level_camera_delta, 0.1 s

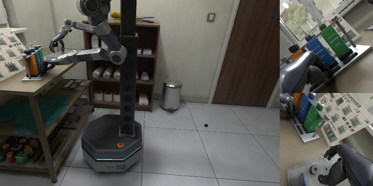R -646 347 1395, 0 100 -1, -79 0 -62, 53, tips 15 13 125, 24 81 125, 6 81 125, -10 40 66, -21 39 60. L -617 409 1102, -58 82 0, 82 58 1, 0, tips 11 -48 121, 21 -47 125, 4 -53 127, -12 -47 121, -28 -49 110. Base. Camera 1199, 2 45 89, 100 -5 0

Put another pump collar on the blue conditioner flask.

R500510502501502501499t500500500i500500500m500500500r500500500l500500500 L501503500500500499500t504501501i500504499m500506497r500500500l500500500 B500500500
